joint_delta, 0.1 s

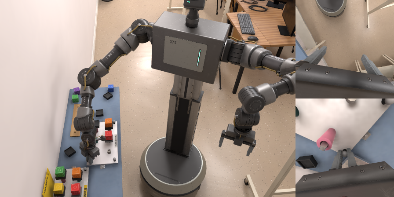R joints 59 32 -88 57 -55 -19 125, 589 -356 30, 16 -4 -99, 28 96 0, 16. L joints 121 48 -125 117 -71 13 155, 464 352 371, 0 0 -100, 0 100 0, 110. Torso joints 930. Base. Camera 1271 253 1359, -67 -26 -70, -38 93 2

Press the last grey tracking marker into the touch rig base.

R500502499503500500496515 L501500500501500501500500 B500500500
